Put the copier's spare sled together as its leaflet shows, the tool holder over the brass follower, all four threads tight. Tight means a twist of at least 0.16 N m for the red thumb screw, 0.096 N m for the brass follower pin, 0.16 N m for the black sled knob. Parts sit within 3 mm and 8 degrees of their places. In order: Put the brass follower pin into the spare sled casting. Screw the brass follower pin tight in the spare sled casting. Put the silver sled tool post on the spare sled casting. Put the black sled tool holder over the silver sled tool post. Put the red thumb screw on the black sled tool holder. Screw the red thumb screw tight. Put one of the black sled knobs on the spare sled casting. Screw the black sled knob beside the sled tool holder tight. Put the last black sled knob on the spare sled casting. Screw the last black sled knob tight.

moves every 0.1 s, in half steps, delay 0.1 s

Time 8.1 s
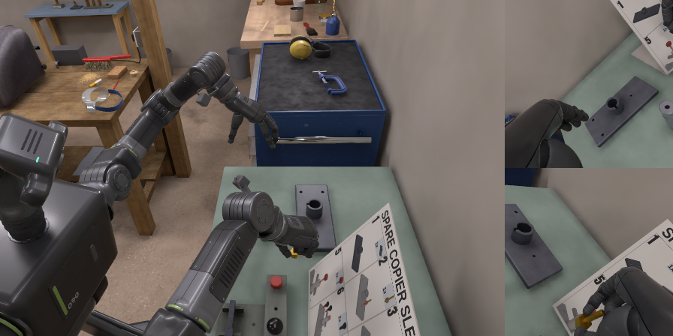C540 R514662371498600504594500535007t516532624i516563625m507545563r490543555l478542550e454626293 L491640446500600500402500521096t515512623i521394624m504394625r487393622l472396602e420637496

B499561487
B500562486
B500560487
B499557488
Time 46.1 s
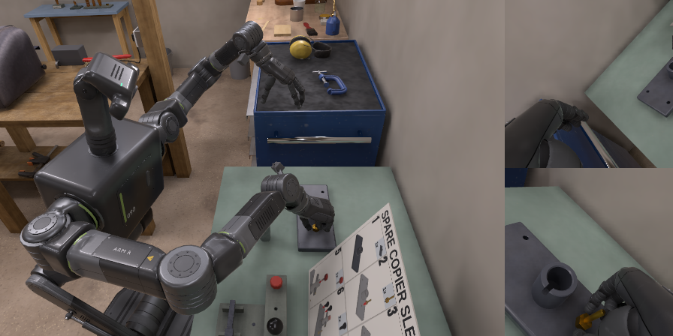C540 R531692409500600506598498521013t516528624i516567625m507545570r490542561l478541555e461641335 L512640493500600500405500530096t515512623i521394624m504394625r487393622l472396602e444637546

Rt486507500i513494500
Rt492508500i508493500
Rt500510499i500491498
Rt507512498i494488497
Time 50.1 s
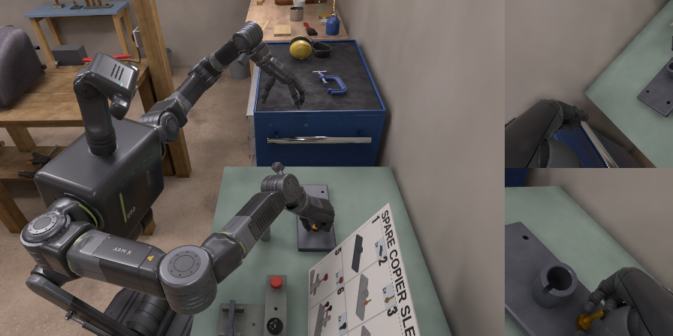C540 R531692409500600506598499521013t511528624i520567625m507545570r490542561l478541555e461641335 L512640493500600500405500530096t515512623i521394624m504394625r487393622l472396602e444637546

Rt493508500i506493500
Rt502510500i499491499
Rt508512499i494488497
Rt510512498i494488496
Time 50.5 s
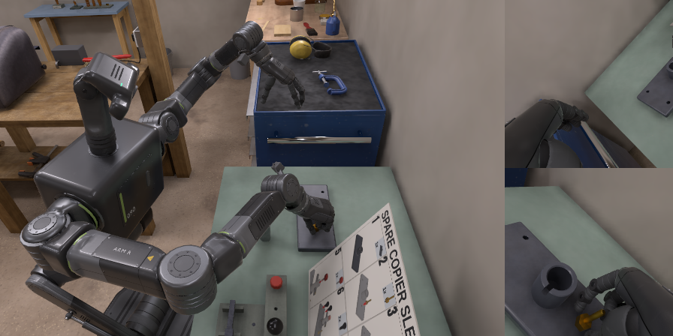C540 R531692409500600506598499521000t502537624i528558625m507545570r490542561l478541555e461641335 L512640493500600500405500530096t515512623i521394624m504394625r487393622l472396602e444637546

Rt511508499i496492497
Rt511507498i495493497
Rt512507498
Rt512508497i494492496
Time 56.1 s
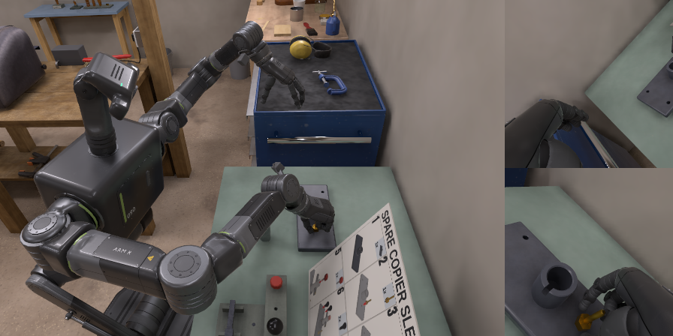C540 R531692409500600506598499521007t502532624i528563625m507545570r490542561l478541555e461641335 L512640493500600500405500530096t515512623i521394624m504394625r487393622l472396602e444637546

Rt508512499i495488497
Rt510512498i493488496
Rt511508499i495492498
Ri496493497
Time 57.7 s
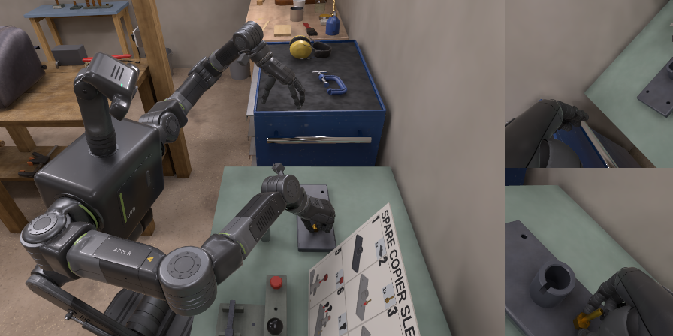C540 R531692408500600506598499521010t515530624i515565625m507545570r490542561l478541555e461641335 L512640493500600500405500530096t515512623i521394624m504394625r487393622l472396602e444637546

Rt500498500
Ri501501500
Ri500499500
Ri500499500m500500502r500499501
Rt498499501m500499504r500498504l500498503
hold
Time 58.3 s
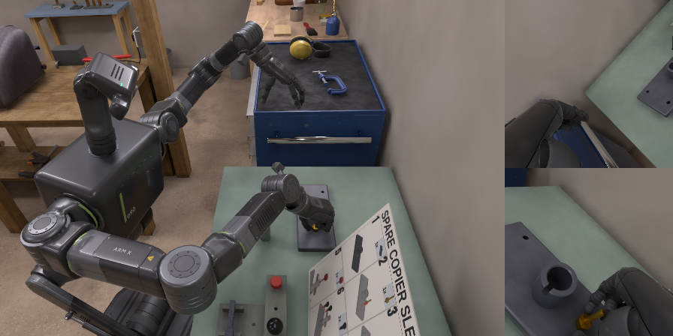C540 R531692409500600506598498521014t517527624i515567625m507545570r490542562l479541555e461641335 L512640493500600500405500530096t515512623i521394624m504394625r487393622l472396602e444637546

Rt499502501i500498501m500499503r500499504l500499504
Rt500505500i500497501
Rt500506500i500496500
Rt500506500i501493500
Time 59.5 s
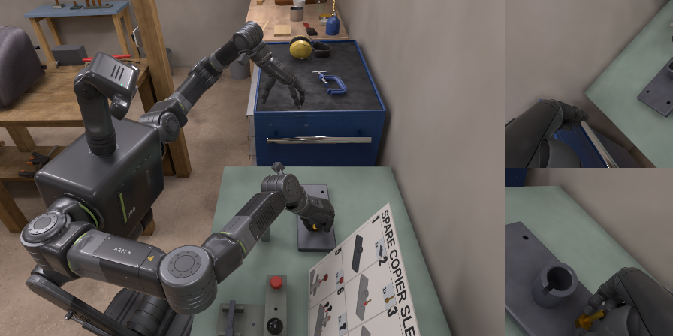C540 R531692409500600506598498521007t515532624i515563626m507544570r490540562l479539555e461641335 L512640493500600500405500530096t515512623i521394624m504394625r487393622l472396602e444637546

Rm500500497r500501497l500500498
R496498498i501492498m500500497l500501498
Rm500500497r500501498l500501498
hold
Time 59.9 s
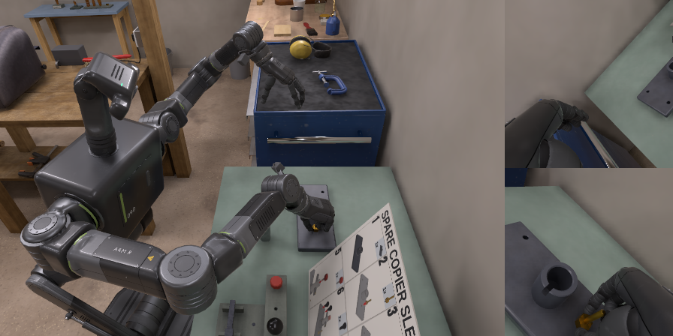C540 R531692409500600506598498521007t515532624i515563625m507544567r490541559l479540553e461641335 L512640493500600500405500530096t515512623i521394624m504394625r487393622l472396602e444637546

Rm500500497r500501498l500501499
hold
hold
Rr499502499
hold
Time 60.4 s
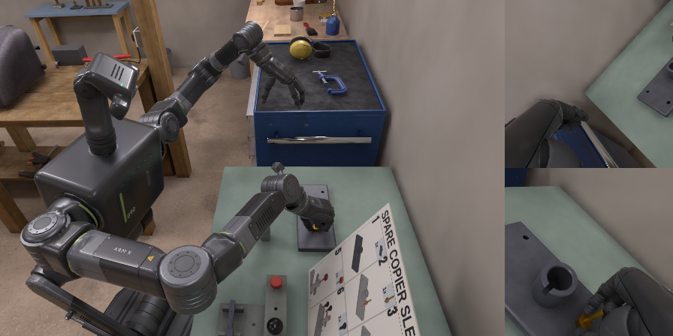C540 R531692409500600506598498521007t515532624i515563626m507544563r490543557l478541552e461641335 L512640493500600500405500530096t515512623i521394624m504394625r487393622l472396602e444637546

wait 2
Rt500508498i501492498m500500501r500500501l500500501
Rt500497500i500503500m500500502r500499502
Rt499495500i501505500m500500503r500499502l500499502
Rt495496500i505504500m500500503r500499502l501499502
Rt489500500i510500500r500500502l501499502
Rt486505500i512495500m500500502r500500502l501500502
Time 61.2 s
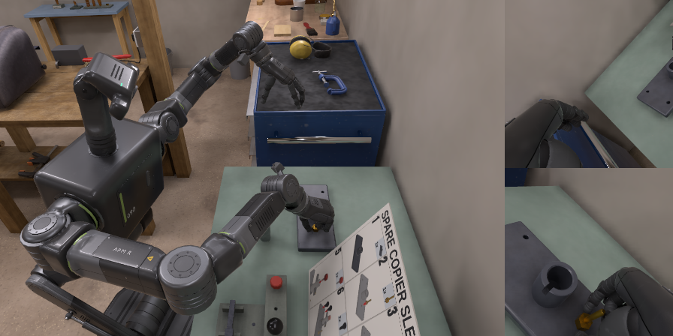C540 R531692409500600506598498521013t511528624i520567626m507544567r490542559l478540554e461641335 L512640493500600500405500530096t515512623i521394624m504394625r487393622l472396602e444637546

Rt489507500i510493500
Rt496508499i503492499m500500502r500500501
Rt505511499i497489498r500500501l500500501
Rt510513498i494487496
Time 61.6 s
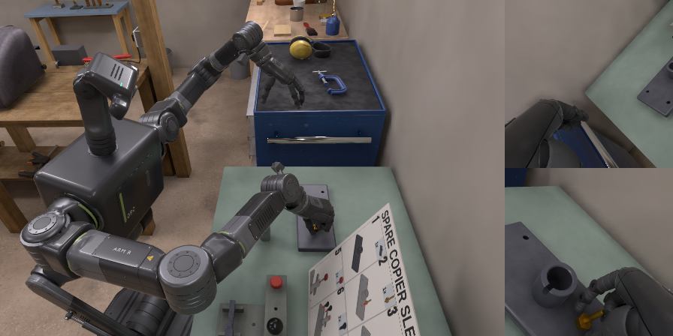C540 R531692408500600506598499521000t502537624i528558625m507544569r490542561l479540556e461641335 L512640493500600500405500530096t515512623i521394624m504394625r487393622l472396602e444637546

Rt511508500i495491498m500500501
Rt510507499
Rt511507499i495492497r500500501
Rt511507498i494492496
Rt512507497i494492496l501500501
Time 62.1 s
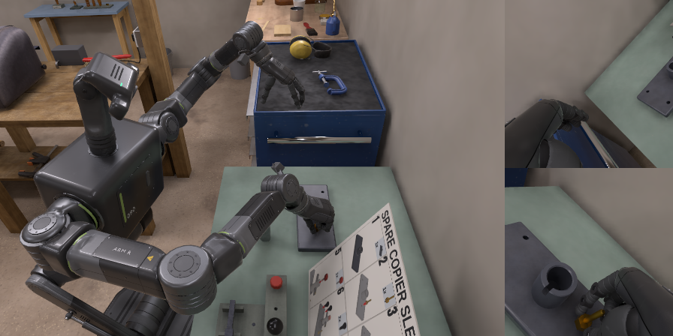C540 R531692409500600506598498521000t503537624i525558626m507544570r490542562l478540556e461641335 L512640493500600500405500530096t515512623i521394624m504394625r487393622l472396602e444637546

Rt514508497i494492496
Rt515509497i495491496
Rm500500501
Rt514510497
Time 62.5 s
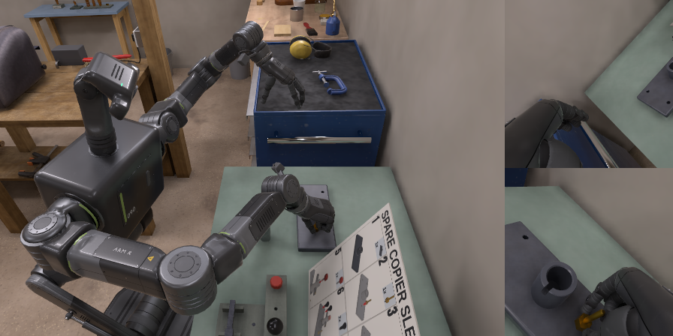C540 R532692408500600506598498521003t507535623i518562625m507544570r490542562l479540557e461641335 L512640493500600500405500530096t515512623i521394624m504394625r487393622l472396602e444637546

Rt509509498i499489497
Rt509502500i499496499
Rt508494501i498504500
Rt508492501i499506500
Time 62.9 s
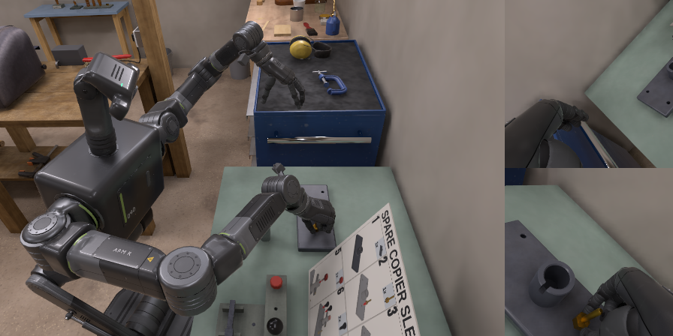C540 R532692408500600506598498520005t510533624i515563626m507544570r490542562l479540557e461641335 L512640493500600500405500530096t515512623i521394624m504394625r487393622l472396602e444637546

hold
L498498499
Rt499499500
hold
Rt499500500
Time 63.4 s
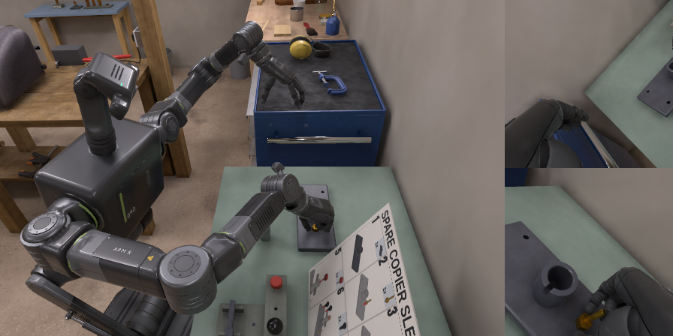C540 R531692409500600506598499521014t516527624i515568625m507544570r490542562l479540557e461641335 L512640493500600500405500530096t515512623i521394624m504394625r487393622l472396602e444637546

Rt499499500m499499503r500499503l500500501
Rr500498504l500499503
R498494499t499498500m499500503
R498478499m500501502
R498456499
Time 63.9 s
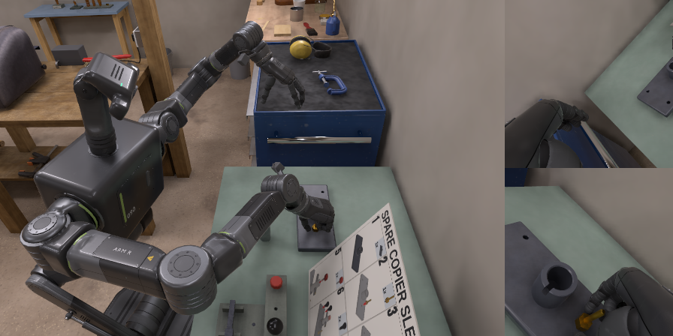C540 R531691409500600506598499521015t515526624i515568625m506543574r490540566l479539560e461641335 L512640493500600500405500530096t515512623i521394624m504394625r487393622l472396602e444637546

R496440498m500500501
R492436498
R468432497
R440428494497500501500
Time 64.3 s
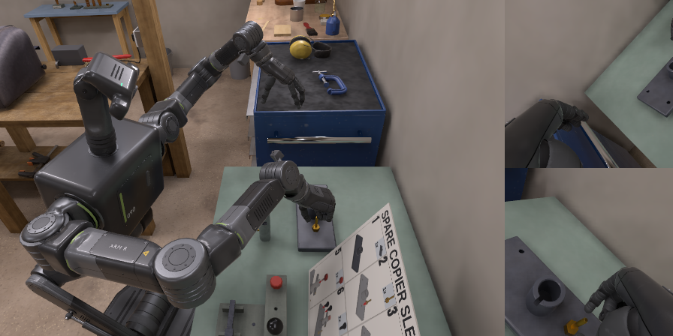C540 R529679409500600506598498521015t515525624i515568625m506543575r490540566l479539560e460634334 L512640493500600500405500530096t515512623i521394624m504394625r487393622l472396602e444637546

R414430492496500500500
R401436491493500501500
R392444491
R393452490495500502500
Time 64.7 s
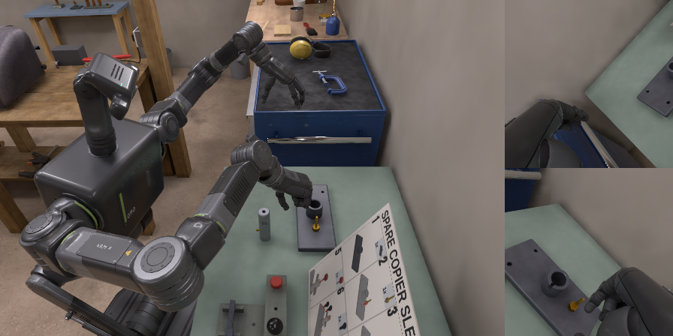C540 R511666407501600502598499520015t515525624i515568625m506543575r490540566l479539560e455624327 L512640493500600500405500530096t515512623i521394624m504394625r487393622l472396602e444637546

R408470491
R429488493496500503500
R459500497
R483500498
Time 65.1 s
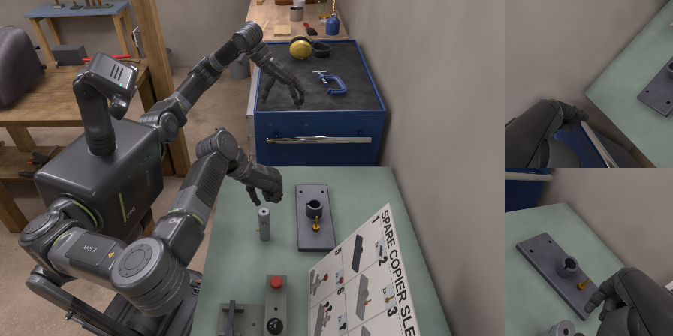C540 R496662406500600500598500520015t515525624i515568625m506543575r490540566l479539560e452620323 L512640493500600500405500530096t515512623i521394624m504394625r487393622l472396602e444637546

hold
hold
hold
Ri500502500
Rt500492502i500510502m500501507
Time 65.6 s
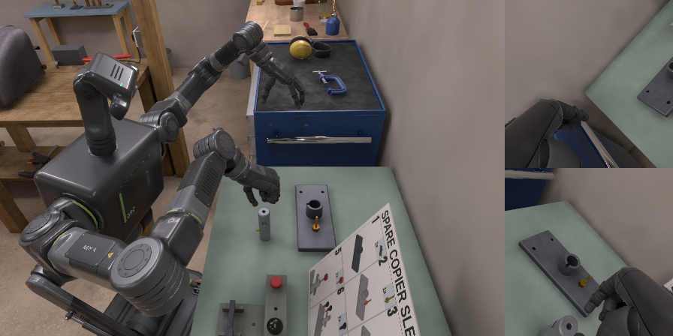C540 R496662406500600500598500520016t515525624i515569626m506543575r490540566l479539560e452620323 L512640493500600500405500530096t515512623i521394624m504394625r487393622l472396602e444637546

Rt500479502i504523502m499512532
Rt501472500i507531499m499540547
Rt501471497i505524497m499552540
Ri506515497m501544519
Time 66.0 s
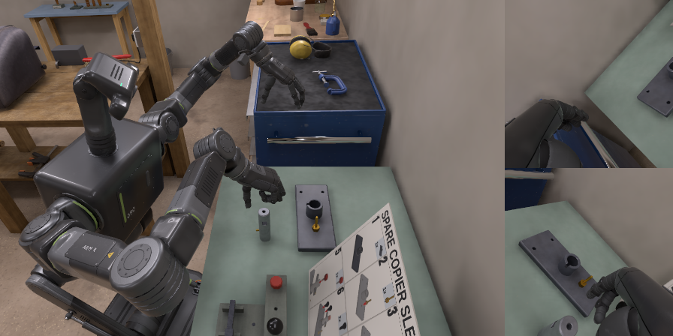C540 R496662406499600500598501520075t515498625i520599626m505577622r490540566l479539560e452620323 L512640493500600500405500530096t515512623i521394624m504394625r487393622l472396602e444637546

Rm501526502
Rm501514499
hold
hold
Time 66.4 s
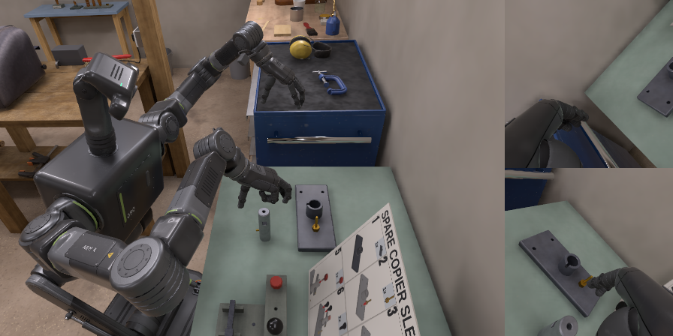C540 R496662406499600500598501520096t516488623i524606624m506605625r490540566l479539560e452620323 L512640493500600500405500530096t515512623i521394624m504394625r487393622l472396602e444637546

hold
hold
R497516501501500498500t500504501i500499500m500498500
R496534503t499512501i500493501m500492500
R497548501t499516501i500488501m500487501
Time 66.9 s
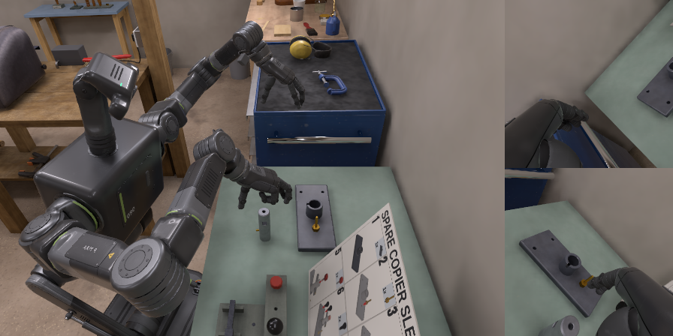C540 R496666406500600501598500520095t515493624i524603625m506603625r490540566l479539560e452622323 L512640493500600500405500530096t515512623i521394624m504394625r487393622l472396602e444637546

R498548499t500514500i500486500m500487500
R496540498t500512500i500488500m500487500
R496526498t500513500i500489500m500488500
R498512499t500508500i500487500m500488500
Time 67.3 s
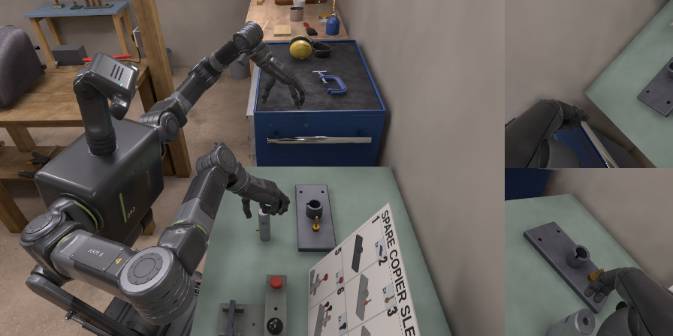C540 R496674406500600500598500520061t515510624i524586625m506586625r490540566l479539560e453626322 L512640493500600500405500530096t515512623i521394624m504394625r487393622l472396602e444637546

Rt500506500m500494500
Rt500503500i500495500m500495500
Rt500501500m500499500
Rt500506500i499498500m500496500r500500498l500500498
Rt500503500i500495500m500496500r500500499l501500500
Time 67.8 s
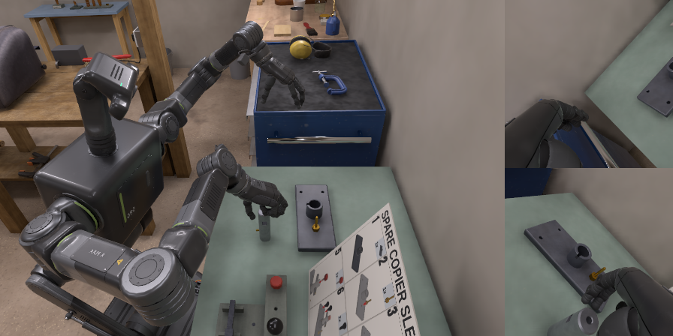C540 R496675406500600500598500520046t515516624i524577625m506578625r490540566l479539560e454627323 L512640493500600500405500530096t515512623i521394624m504394625r487393622l472396602e444637546

R496498498t500504500i500495500m500495500
Rt500504500i500495500m500495500r500500501l500500501
Ri500495500m500495500
Rt500504500i500495500m500495500
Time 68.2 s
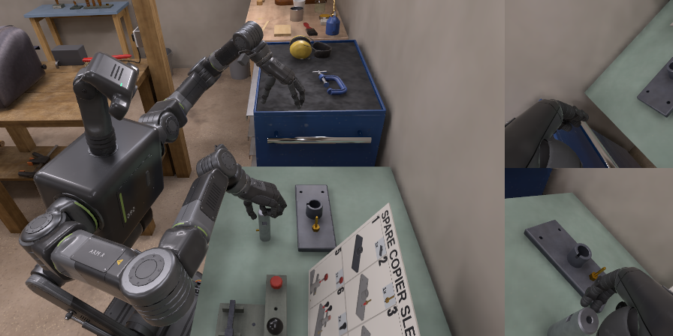C540 R496675406500600500598500520035t515522624i524571625m506572625r490540566l479539560e454627322 L512640493500600500405500530096t515512623i521394624m504394625r487393622l472396602e444637546

Rt500504500i500495500m500495500
Rt500504500i500495500m500495500
Rt500504500i500495500m501495500
Rt500499500i500500499m501495500
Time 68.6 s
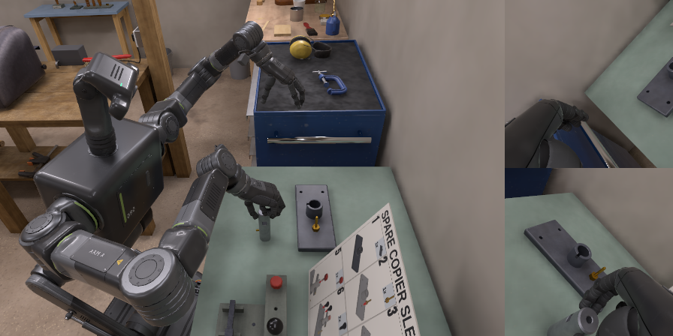C540 R496675406500600500598500520026t515525624i524566626m506566625r490540566l478539560e454627322 L512640493500600500405500530096t515512623i521394624m504394625r487393622l472396602e444637546

Rt500505499i499497499m500498499
Rt501515496i499492498m499495498r500501498l501500498
Rt502520495i499490498m499493497r500500497
R504486502l501501497
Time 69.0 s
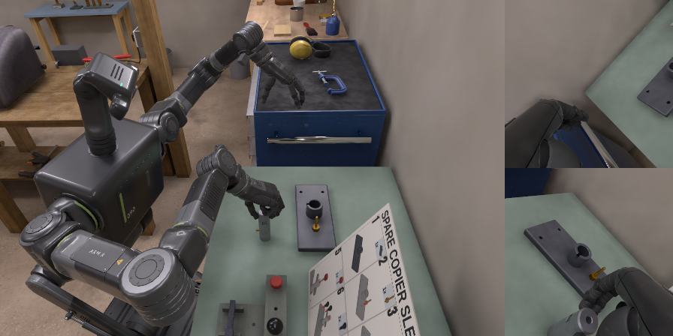C540 R496675406500600500598500520023t515527624i524565626m506565625r490540565l479539558e454627322 L512640493500600500405500530096t515512623i521394624m504394625r487393622l472396602e444637546

R512464506t502518495i498489497m500492497r500500497
R534444517499502497500t502519494r500500497l501500497
R560432531499506497500t502521493i498487496m500490496r500500497l500500498
R582434542500508500500t503524492i498486495r500500497l500500498
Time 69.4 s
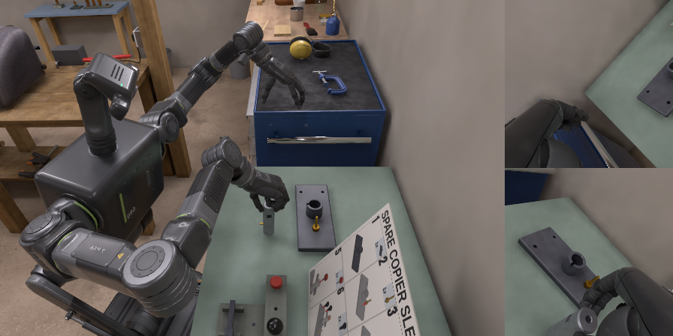C540 R503667409500600500598500519022t515528624i524565626m506564625r490540561l479540555e455622328 L512640493500600500405500530096t515512623i521394624m504394625r487393622l472396602e444637546

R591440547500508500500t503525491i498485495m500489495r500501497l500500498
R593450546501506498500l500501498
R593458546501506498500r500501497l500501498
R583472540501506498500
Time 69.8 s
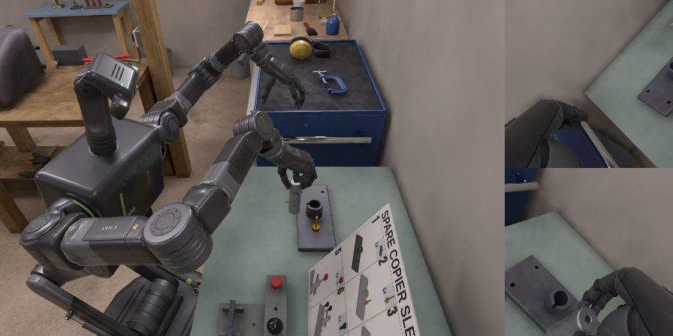C540 R522657419499600500599501514022t515528624i524565626m506564625r490541558l478541553e460619346 L512640493500600500405500530096t515512623i521394624m504394625r487393622l472396602e444637546

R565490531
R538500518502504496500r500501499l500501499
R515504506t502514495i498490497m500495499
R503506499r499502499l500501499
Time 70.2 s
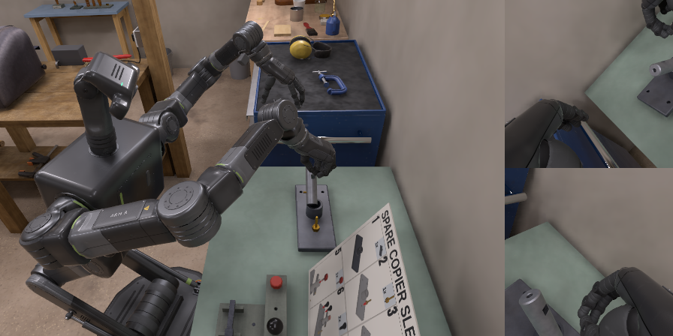C540 R532656424500600500599500511000t517546618i523555623m506554621r490542556l478542551e462620356 L512640493500600500405500530096t515512623i521394624m504394625r487393622l472396602e444637546

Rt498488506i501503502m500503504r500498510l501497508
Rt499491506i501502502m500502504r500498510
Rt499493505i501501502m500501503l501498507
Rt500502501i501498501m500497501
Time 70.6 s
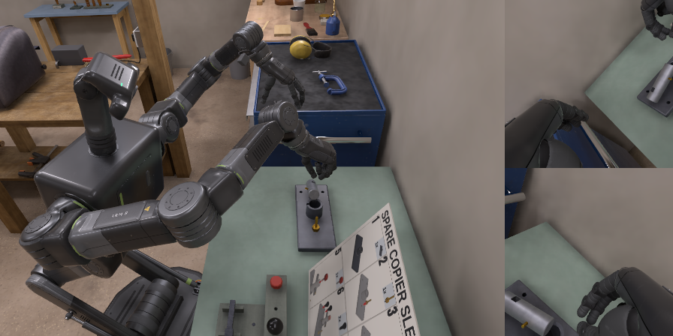C540 R532657424500600500599499511004t515538624i523557625m506556625r490540566l479539559e462621356 L512640493500600500405500530096t515512623i521394624m504394625r487393622l472396602e444637546

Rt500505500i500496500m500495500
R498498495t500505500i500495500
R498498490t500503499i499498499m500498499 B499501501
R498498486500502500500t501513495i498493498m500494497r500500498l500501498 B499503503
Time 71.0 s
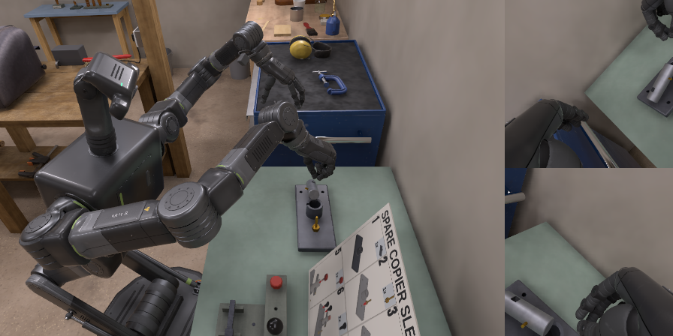C540 R532657424501600500599499511000t515542625i524553625m506552625r490540566l479539560e462621355 L512640493500600500405500530096t515512623i521394624m504394625r487393622l472396602e444637546

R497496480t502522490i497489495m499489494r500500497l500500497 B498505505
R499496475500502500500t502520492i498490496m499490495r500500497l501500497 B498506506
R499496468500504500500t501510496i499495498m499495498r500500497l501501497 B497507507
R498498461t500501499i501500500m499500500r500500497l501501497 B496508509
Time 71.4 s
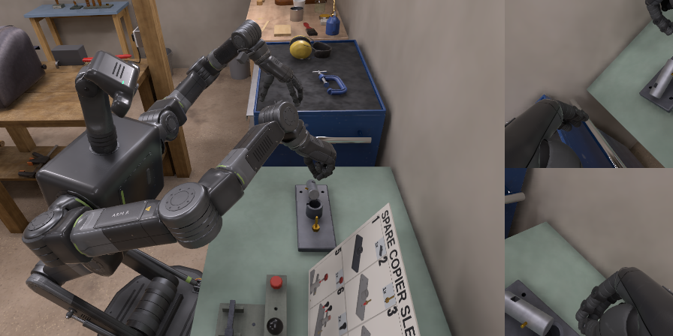C540 R532657424500600500599500511000t515545623i523551625m506550625r490540563l479539556e463621355 L510640498500600500404500528096t515512623i521394624m504394625r487393622l472396602e442637549

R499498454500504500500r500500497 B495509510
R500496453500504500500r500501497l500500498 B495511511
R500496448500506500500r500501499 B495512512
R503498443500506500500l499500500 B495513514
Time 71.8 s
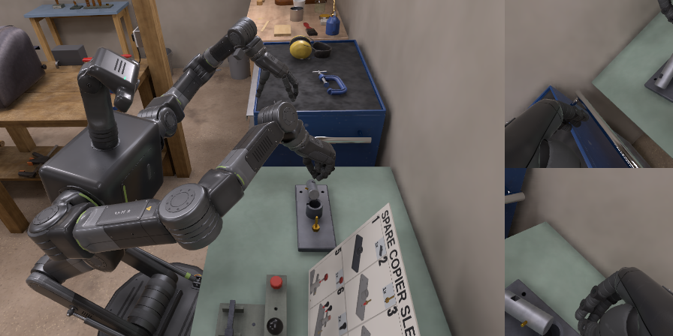C540 R532657424500600501599499511000t515543623i524552625m505551625r490541559l479540553e463621355 L507640507500600500403500525096t515512623i521394624m504394625r487393622l472396602e437637556

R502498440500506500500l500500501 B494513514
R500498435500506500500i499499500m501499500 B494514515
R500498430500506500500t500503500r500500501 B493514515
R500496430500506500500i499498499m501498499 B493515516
